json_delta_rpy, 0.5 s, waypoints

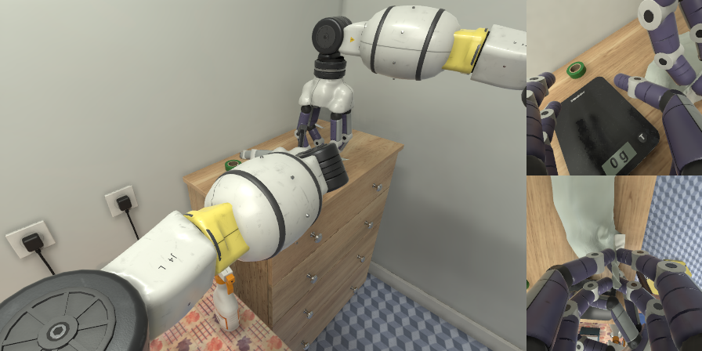R 872 -484 1066, 0 0 -100, -96 -28 0, 0, tips 30 -10 235, 29 14 235, -29 8 236, -29 -15 235. L 928 -360 1022, 81 -30 -50, -46 -85 -25, 102, tips 29 11 233, 29 -117 235, -29 -117 235, -29 117 235. Camera 308 116 1485, 71 -47 -52, -57 -82 -2

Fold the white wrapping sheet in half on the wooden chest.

{"right": {"position": {"x": -2.7, "y": -0.4, "z": 2.2}, "rotation": {"roll": -0.2, "pitch": 0.9, "yaw": 0.0}, "thumb": {"thumb_x": -0.1, "thumb_y": 14.9, "thumb_z": -7.6}, "index": {"index_x": 0.0, "index_y": -23.0, "index_z": -11.0}, "middle": {"middle_x": 0.0, "middle_y": -24.0, "middle_z": -11.9}, "ring": {"ring_x": 0.0, "ring_y": 22.8, "ring_z": -10.3}}, "left": {"position": {"x": 0.2, "y": 0.1, "z": -0.4}, "rotation": {"roll": 0.3, "pitch": -0.2, "yaw": 0.0}, "thumb": {"thumb_x": 0.0, "thumb_y": -0.3, "thumb_z": 0.1}, "index": {"index_x": 0.0, "index_y": -0.1, "index_z": 0.0}, "middle": {"middle_x": 0.0, "middle_y": -0.1, "middle_z": 0.0}, "ring": {"ring_x": 0.0, "ring_y": 0.4, "ring_z": -0.2}}}
